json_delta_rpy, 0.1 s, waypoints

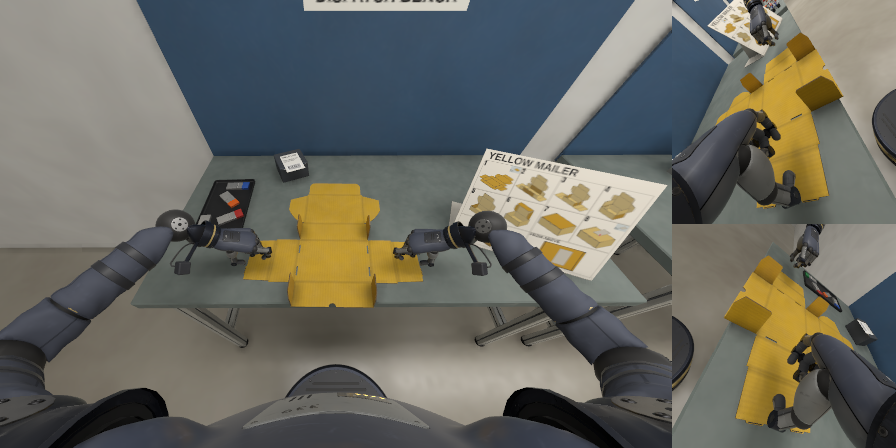R 448 -219 60, 2 10 -99, 21 97 10, 29, tips 16 16 107, 16 78 107, 6 44 74, -10 40 66, -21 39 60. L 448 237 64, 2 -10 -99, -20 97 -10, 30, tips 16 -16 107, 16 -77 107, 6 -44 74, -10 -40 66, -21 -39 59. Base. Head 0 52. Camera 125 0 646, 62 0 -78, 0 -100 0

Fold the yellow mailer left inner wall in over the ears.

{"right": {"position": {"x": 25.1, "y": -34.4, "z": -25.2}, "rotation": {"roll": -1.5, "pitch": 0.0, "yaw": 0.0}, "grip": 0.31, "thumb": {"thumb_x": 0.1, "thumb_y": -0.1, "thumb_z": -0.2}, "index": {"index_x": -0.1, "index_y": -0.1, "index_z": 0.0}, "middle": {"middle_x": 0.1, "middle_y": -0.1, "middle_z": 0.1}, "ring": {"ring_x": -0.3, "ring_y": 0.1, "ring_z": 0.4}, "little": {"little_x": 0.0, "little_y": 0.1, "little_z": 0.3}}, "left": {"position": {"x": 26.2, "y": 33.6, "z": -24.2}, "rotation": {"roll": 2.0, "pitch": 0.0, "yaw": 0.0}, "thumb": {"thumb_x": 0.8, "thumb_y": 0.3, "thumb_z": -0.9}, "index": {"index_x": 0.0, "index_y": 0.1, "index_z": 0.0}, "middle": {"middle_x": 0.0, "middle_y": -0.2, "middle_z": 0.5}, "ring": {"ring_x": -0.2, "ring_y": 0.0, "ring_z": 0.5}, "little": {"little_x": 0.7, "little_y": -0.1, "little_z": -0.1}}, "head": {"pan": -0.4, "tilt": -0.1}}
